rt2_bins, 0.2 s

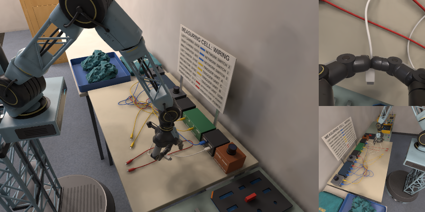R 597 -187 86, -4 3 -100, 82 58 -2, 0, tips 0 -13 158, 30 95 176, 0 7 160, -30 95 176. Base. Camera 413 -843 909, 19 76 -62, 97 -23 1

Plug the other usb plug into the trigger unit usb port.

0 152 150 128 130 128 185 255 128 128 128 128 128 128 128 128 128 128 128 128 128 128 128
